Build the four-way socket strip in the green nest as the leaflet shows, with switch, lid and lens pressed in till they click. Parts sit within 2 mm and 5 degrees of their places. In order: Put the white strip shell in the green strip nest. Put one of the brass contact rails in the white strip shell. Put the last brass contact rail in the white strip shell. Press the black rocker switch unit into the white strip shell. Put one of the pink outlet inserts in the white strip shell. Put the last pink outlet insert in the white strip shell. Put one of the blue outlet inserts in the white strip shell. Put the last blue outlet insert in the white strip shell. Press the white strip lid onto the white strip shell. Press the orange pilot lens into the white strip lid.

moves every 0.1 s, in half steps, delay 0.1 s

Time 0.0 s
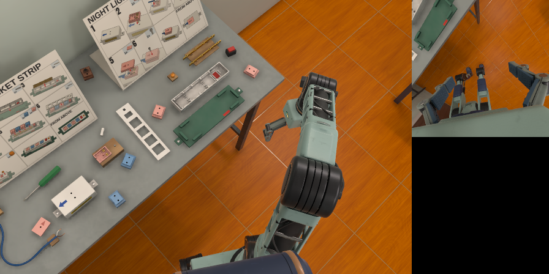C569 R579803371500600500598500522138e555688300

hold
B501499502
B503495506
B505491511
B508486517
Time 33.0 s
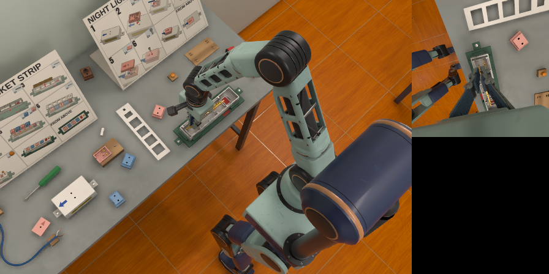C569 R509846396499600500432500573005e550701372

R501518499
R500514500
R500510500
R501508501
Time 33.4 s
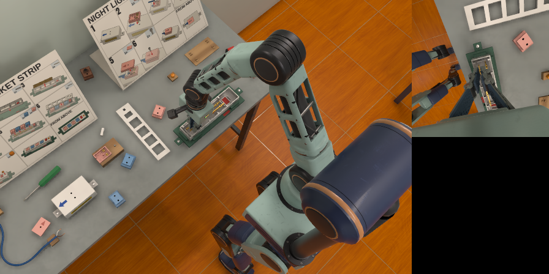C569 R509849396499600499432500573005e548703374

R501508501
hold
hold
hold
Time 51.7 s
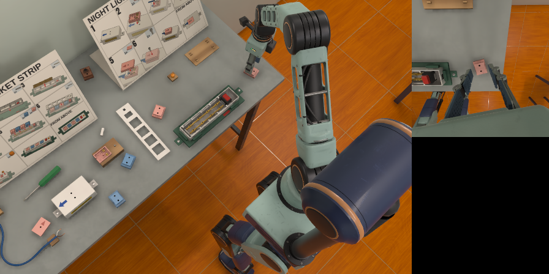C569 R562851457500600500553500585046e569715398

R503524497500500500500
R503518497
R500512500
R499510499
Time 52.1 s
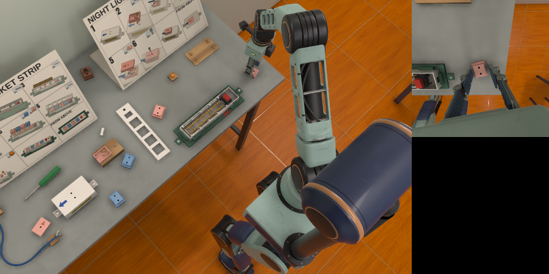C569 R562856457500600500553500585046e569718401

R500506500
hold
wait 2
R499498499
R499496499500500500477
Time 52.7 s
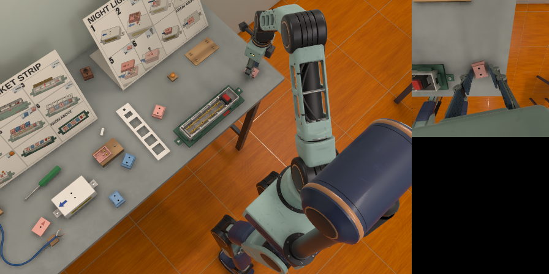C569 R562857457500600500553500585046e568719402

hold
hold
hold
hold
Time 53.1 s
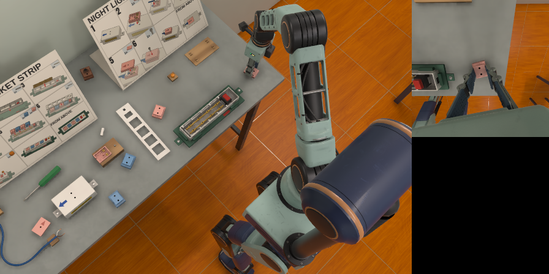C569 R562856457500600500553500585029e568718401

hold
R499500499500500500492
hold
R500500500
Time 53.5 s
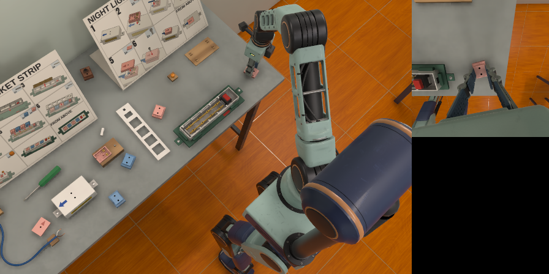C569 R562856457500600500553500585029e568718401

hold
hold
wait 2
R500496500
R500488500
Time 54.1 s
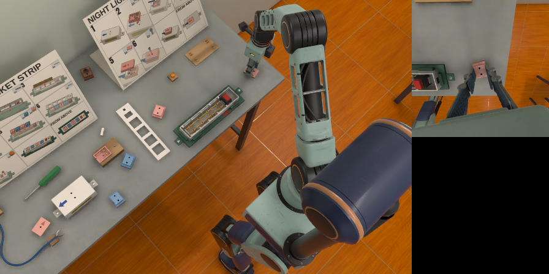C569 R562856457500600500553500585029e568718401

R499476499
R497468500
R497456500
R493450496
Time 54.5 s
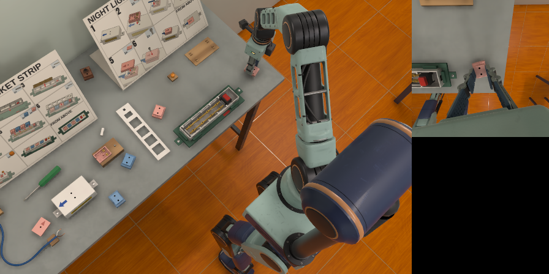C569 R562852457500600500553500585029e569716399

R483456480500502500500
R471466464499506499500
R458480451499508499500
R450490443499510499500
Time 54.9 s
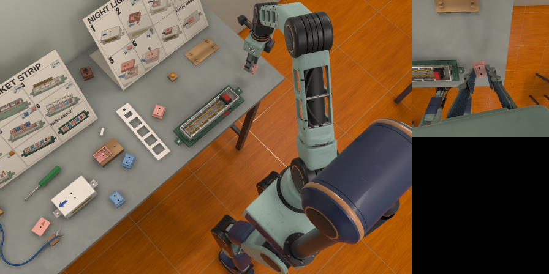C569 R558842453500600500555500583029e567709392

R447496440500510500500
R448498438499510501500
R453500440499510501500
R450502440499510501500
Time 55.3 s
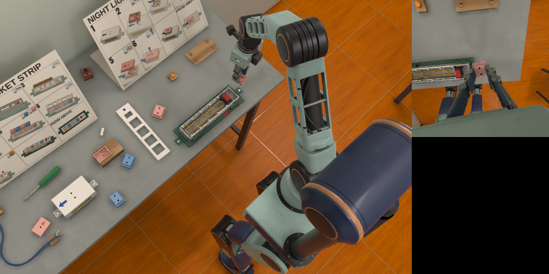C569 R547841440501600500561499579029e562704384

R447504440500510500500
R446502441500510500500
R444502440497510500500
R443502438497510500500
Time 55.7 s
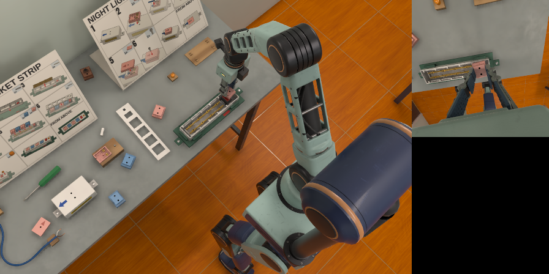C569 R536841426500600501567499574029e556701377

R447502443500510500500
R456502451500508500500
R471510466499506501500
R484520482
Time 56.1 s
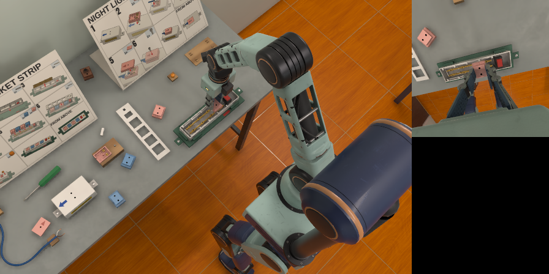C569 R526842415501600500572499570029e550700370

R493522493
R497516497
R499512499
R500512497
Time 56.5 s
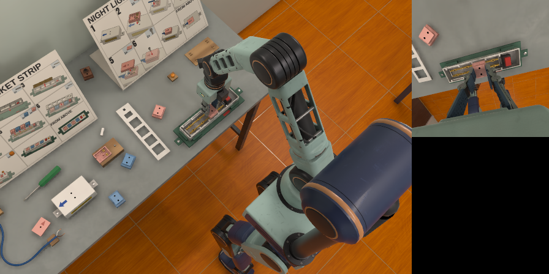C569 R523846411500600500573500568029e548702371

R500510500
R500508500
hold
hold
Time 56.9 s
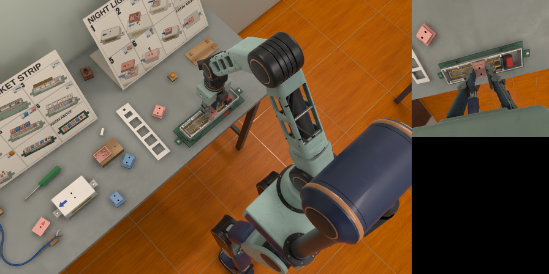C569 R523848411500600500573500568029e547703372

hold
R500500503
hold
R500500503
hold
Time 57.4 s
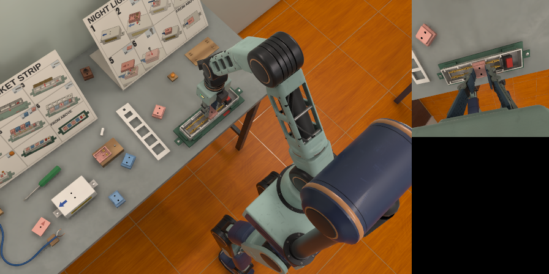C569 R523848412500600500573500568029e547703373

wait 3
R500502500
R500504500
R501506499
R501506499
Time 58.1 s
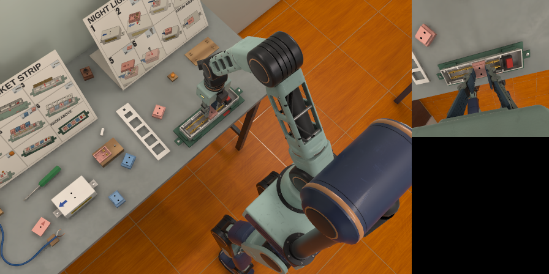C569 R523849412500600500573500568029e547704373

R500506500
R500506500
hold
hold
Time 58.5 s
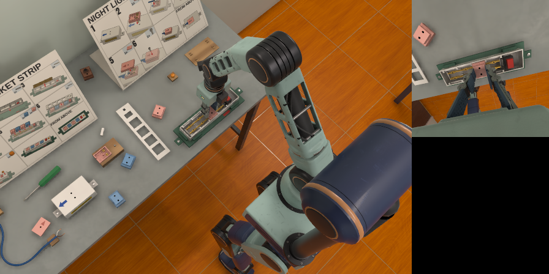C569 R523850412500600500573500568029e546704374

R500502500500500500514
R500502500500500500509
hold
hold
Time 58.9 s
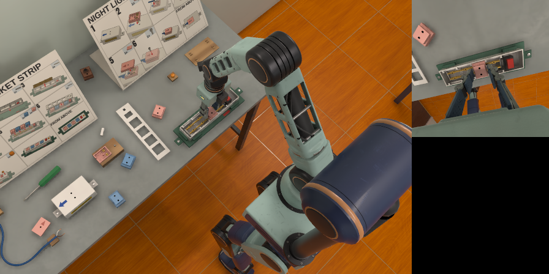C569 R523850411500600500573500568038e546704374

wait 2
R501496501
R501490501
R500480500
R494474500500500500512
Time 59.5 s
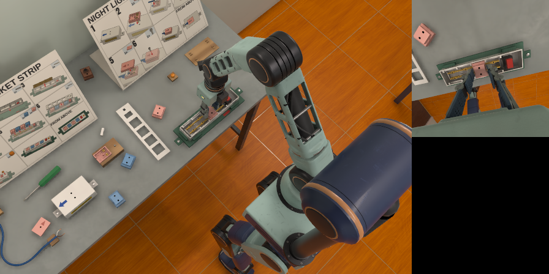C569 R523849412500600500573500568038e547704373

R480476500500494500500
R462484502500486500500
R443494503500480500500
R429500506500474500500
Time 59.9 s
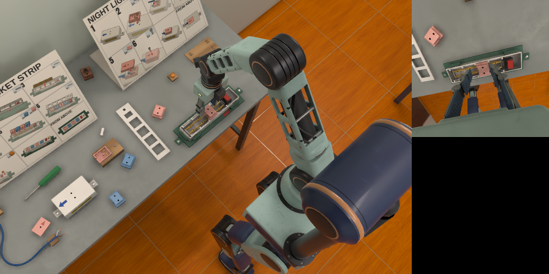C569 R519844412500600500570500572050e547702370

R419502505500472500500
R417500502500472500500
R418500501500472500500e460526498
R424500504500474500500
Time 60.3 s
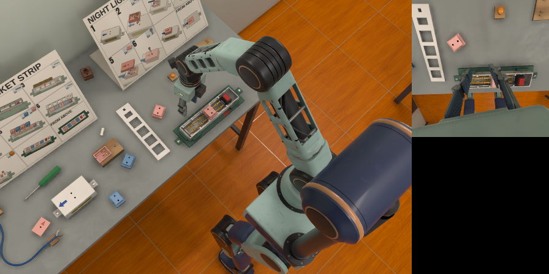C569 R502844413500600500554500584050e540707371

R422500502501472501500
R424500504501472501500
R438512503501478501500
R455526503500486500500
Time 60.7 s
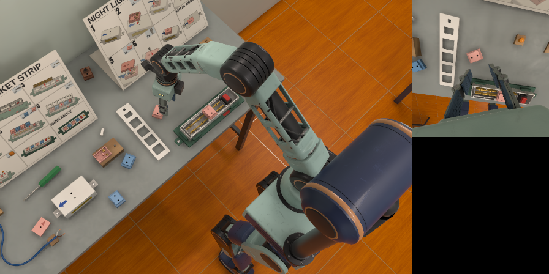C569 R485844413501600500535500594050e532713372

R476538502500494500500
R489542500
R497536500500500503500
R499524501
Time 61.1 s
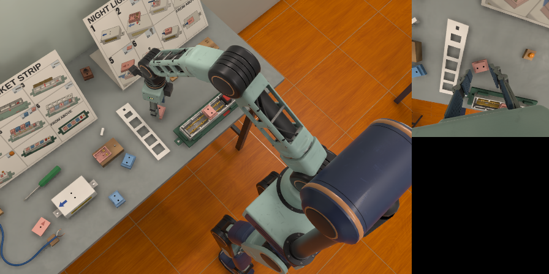C569 R479851413501600500529500596050e527720374

R501516501
R501510501
R501510501
R500510500
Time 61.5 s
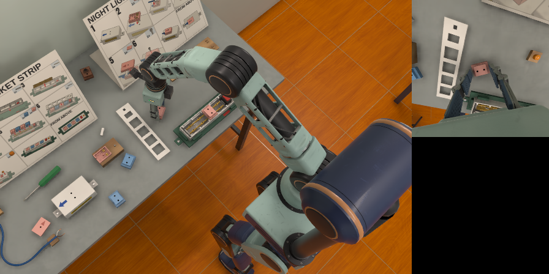C569 R479855413500600500529500596050e526722375

hold
hold
hold
hold
R500498500500500500476
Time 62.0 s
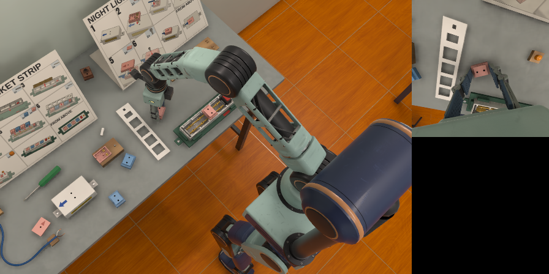C569 R479857413500600500529500596050e526723376

hold
hold
hold
hold
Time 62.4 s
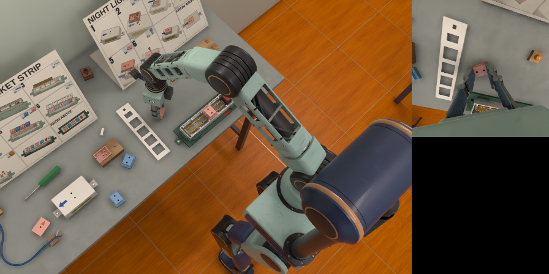C569 R479856413500600500529500596033e526723376

hold
hold
R500500500500500500490
hold
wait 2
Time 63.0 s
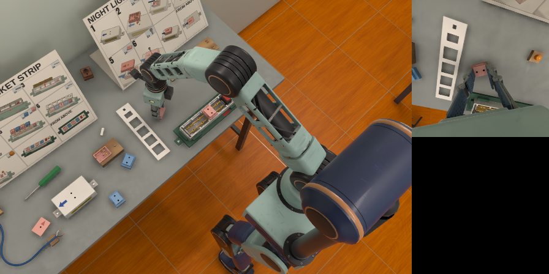C569 R479856413500600500529500596033e526723376

hold
R500496500
R500488500
R500476500
R501466499
R501456499
